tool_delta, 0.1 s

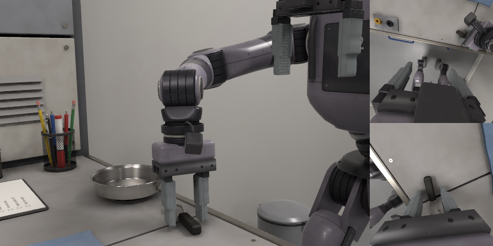R -2 258 614, 3 100 -8, -93 0 -36, 45. L 179 16 554, 0 100 0, -62 0 79, 94. Camera 278, 0 17 99, 100 1 0

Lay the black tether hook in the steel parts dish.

R503500503500493499494 L500500500
